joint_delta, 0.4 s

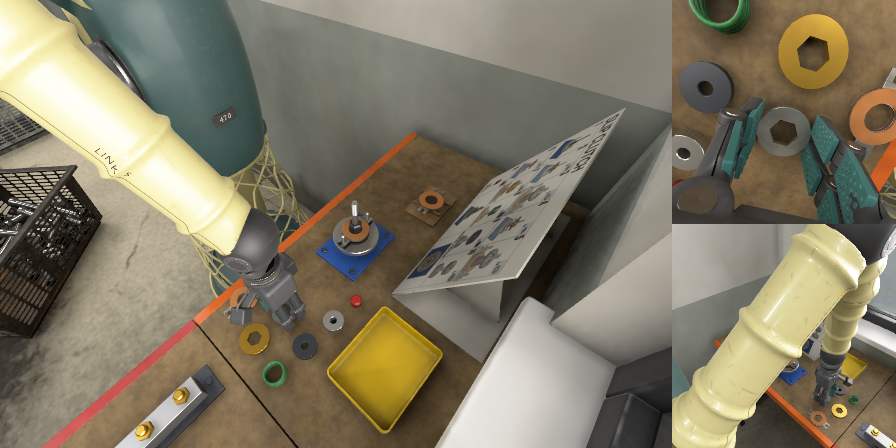R joints 143 10 10 124 -37 -24 -55, 603 -191 25, 0 0 -100, -100 -3 0, 49. Torso joints 608. Base. Camera 874 -261 588, -47 40 -79, 71 70 -7

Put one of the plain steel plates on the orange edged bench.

R498500500499500501500495 B500500500
